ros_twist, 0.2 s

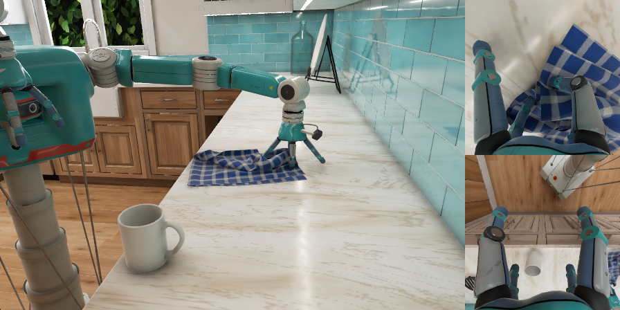R 418 0 233, 0 0 -100, 0 100 0, 126, tips 0 -73 123, 72 0 123, 0 72 123, -72 0 123. L 479 649 14, -1 0 -100, 75 -66 0, 36, tips 0 24 122, 90 0 114, 0 -26 122, -91 0 113. Camera 1141 -23 401, -77 53 -36, 58 81 -3

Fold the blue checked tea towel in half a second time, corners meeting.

right_twist: {linear: {x: 0.000, y: 0.000, z: 0.000}, angular: {x: 0.00, y: 0.00, z: 0.00}}
right_gripper: {position: 0.126}
right_thumb: {thumb_x: 0.000, thumb_y: 0.000, thumb_z: 0.000}
right_index: {index_x: 0.000, index_y: 0.000, index_z: 0.000}
right_middle: {middle_x: 0.000, middle_y: 0.000, middle_z: 0.000}
right_ring: {ring_x: 0.000, ring_y: 0.000, ring_z: 0.000}
left_twist: {linear: {x: 0.000, y: 0.000, z: 0.000}, angular: {x: 0.00, y: 0.00, z: 0.00}}
left_gripper: {position: 0.039}
left_thumb: {thumb_x: 0.000, thumb_y: 0.000, thumb_z: 0.000}
left_index: {index_x: 0.004, index_y: 0.000, index_z: -0.006}
left_middle: {middle_x: 0.000, middle_y: 0.000, middle_z: 0.000}
left_ring: {ring_x: -0.005, ring_y: 0.000, ring_z: -0.002}
